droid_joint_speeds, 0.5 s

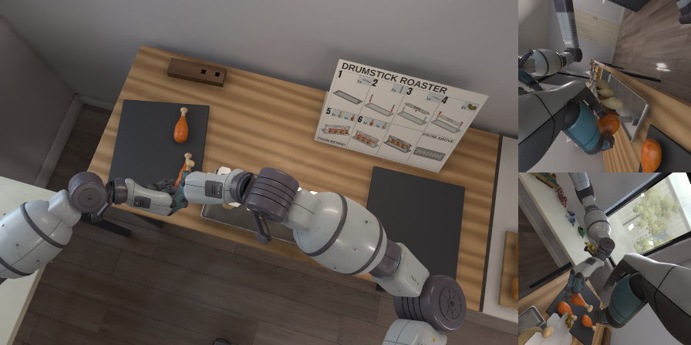R joints 90 22 -61 110 80 -61 -32, 605 205 332, 36 31 -88, -29 93 21, 27, tips 22 25 153, 22 91 155, 9 55 92. L joints 32 74 -21 117 117 -43 -105, 605 297 160, 64 -27 -72, 24 96 -14, 22, tips 21 -28 153, 23 -85 155, 9 -55 78. Torso joints 508. Base. Camera 418 12 1216, 27 8 -96, 28 -96 0

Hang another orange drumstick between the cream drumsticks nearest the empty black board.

[0.01, 0.00, 0.00, 0.00, 0.00, 0.00, 0.00, 0.77, 0.000, 0.000, 0.000, 0.000, 0.000, 0.000, 0.000, 0.000, 0.000, -0.34, -0.10, 0.33, 0.14, 0.27, 0.07, -0.81, 0.95, 0.002, 0.000, -0.002, 0.000, 0.000, 0.000, 0.000, 0.000, 0.000, -0.002, 0.000, 0.000, 0.000]
